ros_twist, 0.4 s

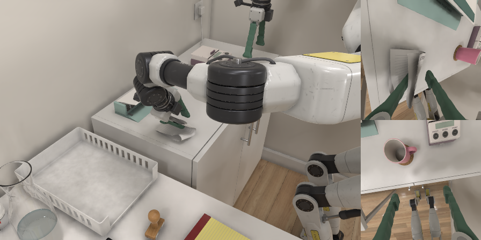R 510 -44 983, 0 0 -100, 0 -100 0, 124. L 604 338 846, -4 -61 -79, -5 -79 61, 26. Camera 170 1057 1469, 42 -68 -60, -85 -52 0

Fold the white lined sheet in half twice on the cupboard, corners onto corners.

right_twist: {linear: {x: 0.000, y: 0.000, z: 0.000}, angular: {x: 0.00, y: 0.00, z: 0.00}}
right_gripper: {position: 0.124}
left_twist: {linear: {x: 0.004, y: 0.056, z: 0.081}, angular: {x: 0.00, y: 0.00, z: 0.01}}
left_gripper: {position: 0.028}
